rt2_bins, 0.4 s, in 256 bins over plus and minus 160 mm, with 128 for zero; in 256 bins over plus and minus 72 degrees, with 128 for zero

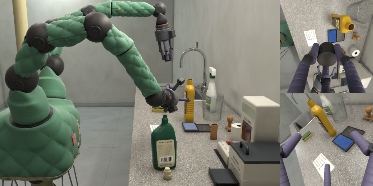R 639 63 189, 45 86 -24, 89 -46 2, 102. L 610 284 360, 20 3 -98, 89 42 20, 36. Camera 472 -1223 507, 0 98 -22, 100 0 -1

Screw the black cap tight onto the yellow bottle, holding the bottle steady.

0 157 191 98 128 129 140 0 128 129 129 128 128 128 187
